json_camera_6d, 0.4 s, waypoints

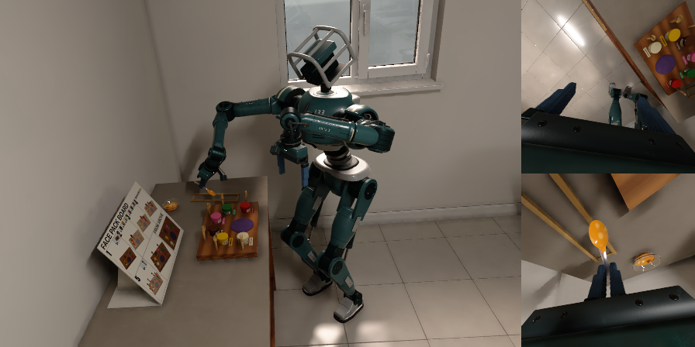R -275 54 1891, -40 67 62, -42 47 -77, 8. L 110 10 1365, 9 88 47, -59 -34 74, 110. Base. Camera 1017, -9 -88 -47
{"right": {"position": [-0.275, 0.054, 1.891], "rotation": [0.814, 0.572, -0.100, -0.424, 0.469, -0.775], "gripper": 0.008}, "left": {"position": [0.110, 0.010, 1.365], "rotation": [-0.806, 0.343, -0.483, -0.586, -0.340, 0.736], "gripper": 0.110}, "base": [0.000, 0.000, 0.000]}

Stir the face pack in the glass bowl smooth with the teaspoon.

{"right": {"position": [-0.383, 0.069, 1.861], "rotation": [0.768, 0.531, 0.357, 0.086, 0.467, -0.880], "gripper": 0.000}, "left": {"position": [0.110, 0.009, 1.365], "rotation": [-0.806, 0.343, -0.483, -0.586, -0.340, 0.736], "gripper": 0.110}, "base": [0.000, 0.000, 0.000]}
